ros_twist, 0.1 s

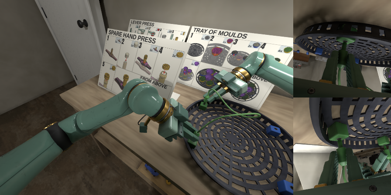R 617 -221 66, -31 73 -62, -92 -39 0, 16. L 439 -121 66, -9 -78 -61, 99 -12 0, 16. Base. Head 5 42. Camera 242 7 387, 74 6 -67, 9 -100 0

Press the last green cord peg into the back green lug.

right_twist: {linear: {x: -0.003, y: -0.001, z: -0.034}, angular: {x: 0.00, y: 0.00, z: 0.00}}
right_gripper: {position: 0.000}
left_twist: {linear: {x: 0.002, y: -0.001, z: -0.039}, angular: {x: 0.00, y: 0.00, z: 0.00}}
left_gripper: {position: 0.000}
cmd_vel: {linear: {x: 0.000, y: 0.000}, angular: {z: 0.00}}
head: {pan: 0.00, tilt: 0.00}
